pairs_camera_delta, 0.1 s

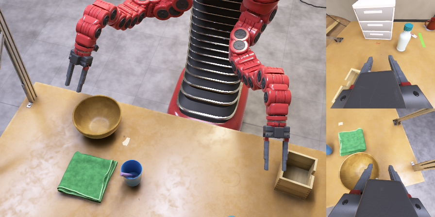R -346 -87 1556, -32 87 37, -83 -45 34, 48. L 376 196 1350, -4 100 -3, -100 -4 3, 47. Camera 1409, 0 -59 -81

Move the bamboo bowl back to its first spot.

done
